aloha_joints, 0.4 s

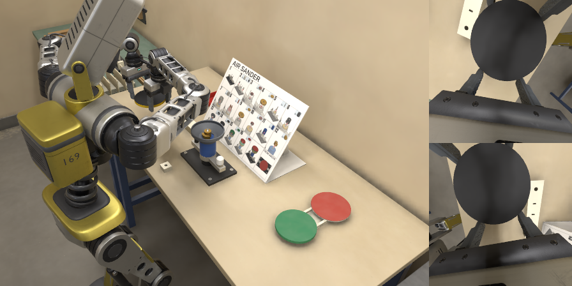R joints 84 -17 -85 62 83 -87 -12, 405 184 122, 0 11 -99, 100 0 0, 71. L joints 81 71 -81 110 92 -87 -51, 403 307 124, 0 -12 -99, -100 -1 0, 70. Torso joints 437. Base. Camera -330 -886 934, 55 57 -62, 72 -69 0
[1.406, 1.232, -1.407, 1.917, 1.610, -1.522, -0.882, 0.64, 1.469, -0.292, -1.478, 1.087, 1.451, -1.520, -0.205, 0.65, 0.437, 0.000, 0.000, 0.000]

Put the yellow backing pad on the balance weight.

[1.529, 1.082, -1.412, 1.981, 1.687, -1.582, -0.663, 0.64, 1.535, -0.065, -1.424, 1.384, 1.526, -1.573, -0.122, 0.64, 0.437, 0.000, 0.000, 0.000]
